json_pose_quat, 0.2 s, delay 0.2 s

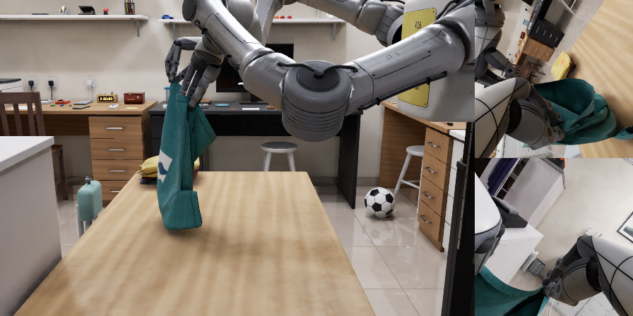R 716 -72 1138, 49 10 -87, 85 17 49, 0, tips 17 44 135, 26 54 136, 6 52 136, -11 51 132. L 656 59 1090, 45 12 -89, -18 98 4, 0, tips 17 -42 135, 25 -55 136, 6 -52 136, -11 -51 131. Base. Camera 528 1154 1222, 2 -97 -24, -100 -2 0
{"right": {"position": [0.716, -0.072, 1.138], "rotation": [0.163, 0.612, 0.749, 0.198], "gripper": 0.000, "thumb": [0.017, 0.044, 0.135], "index": [0.026, 0.054, 0.136], "middle": [0.006, 0.052, 0.136], "ring": [-0.011, 0.051, 0.132]}, "left": {"position": [0.656, 0.059, 1.090], "rotation": [0.234, -0.080, 0.968, 0.042], "gripper": 0.000, "thumb": [0.017, -0.042, 0.135], "index": [0.025, -0.055, 0.136], "middle": [0.006, -0.052, 0.136], "ring": [-0.011, -0.051, 0.131]}, "base": [0.000, 0.000, 0.000]}

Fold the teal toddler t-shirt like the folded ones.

{"right": {"position": [0.711, -0.064, 1.125], "rotation": [0.158, 0.567, 0.780, 0.212], "thumb": [0.019, 0.061, 0.129], "index": [0.023, 0.044, 0.132], "middle": [0.006, 0.047, 0.133], "ring": [-0.011, 0.052, 0.132]}, "left": {"position": [0.656, 0.078, 1.113], "rotation": [0.209, -0.078, 0.974, 0.049], "thumb": [0.019, -0.060, 0.128], "index": [0.022, -0.043, 0.132], "middle": [0.006, -0.047, 0.133], "ring": [-0.011, -0.052, 0.131]}}
